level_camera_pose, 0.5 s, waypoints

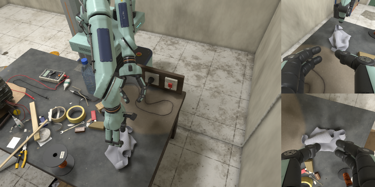R -121 757 431, 2 100 -6, -28 -5 -96, 40, tips 0 -32 176, 15 30 178, -15 30 178. L -72 771 639, 7 61 -79, -99 -7 -14, 36, tips 0 30 176, 15 -28 178, -15 -28 178. Camera 1305, -3 75 66, 100 4 0
R470689358502600494472495404040t500500500i500500500m500500500 L482693410507561421401493486036t500500500i500500500m500500500

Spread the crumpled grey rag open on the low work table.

R482706367500600498501498400040 L487684419506557418407474475036i500500501
